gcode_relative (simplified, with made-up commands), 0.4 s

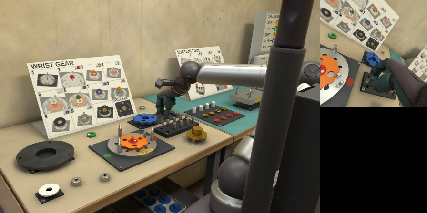R 461 -96 941, 6 -1 -100, 97 -22 6, 2, tips 15 38 124, 24 58 125, 6 54 125, -10 41 58, -21 41 52. Base. Camera -242 604 1338, 68 -65 -34, -68 -73 5

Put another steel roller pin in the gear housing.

G91 G1 X14.6 Y86.5 Z1.0 A-0.1 B0.1 C6.7 S0.0
M100 (ring) -0.9 1.1 -1.0
M100 (little) -0.2 1.0 -1.7
